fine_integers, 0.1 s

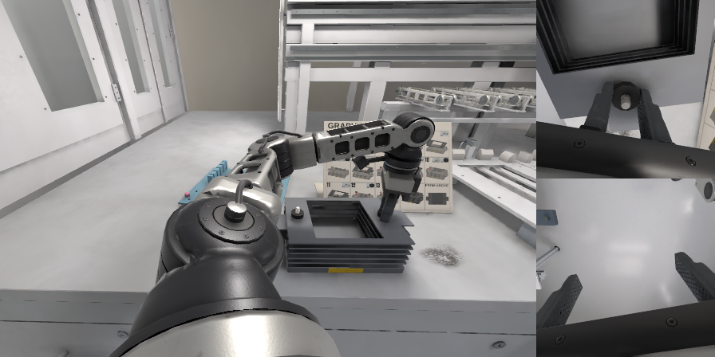R 160 -554 1023, 0 0 -100, 0 100 0, 110. L 441 446 935, 0 1 -100, 58 82 1, 29. Base. Head 77 28. Camera 61 89 1260, 20 86 -47, 97 -23 0
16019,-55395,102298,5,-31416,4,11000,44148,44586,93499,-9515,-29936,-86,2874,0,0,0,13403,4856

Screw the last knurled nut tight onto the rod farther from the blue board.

16012,-55401,102316,-3,-31414,2,11000,44144,44590,93522,-11711,-29159,50,33,-8,0,1,13381,4858
